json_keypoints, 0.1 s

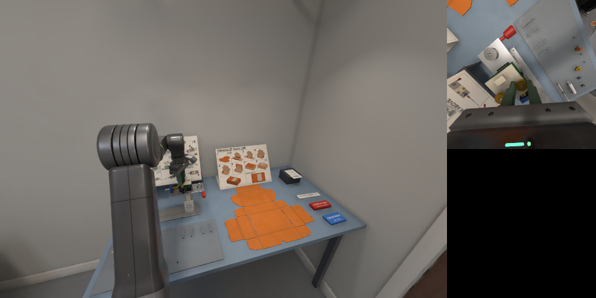R 550 -298 236, 0 0 -100, -57 82 0, 23. Camera -96 -59 707, 71 -58 -40, -63 -78 0
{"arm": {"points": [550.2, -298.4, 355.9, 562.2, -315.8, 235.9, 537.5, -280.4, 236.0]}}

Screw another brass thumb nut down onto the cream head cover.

{"arm": {"points": [550.6, -298.7, 356.0, 556.2, -306.4, 236.0, 544.1, -290.2, 236.1]}}
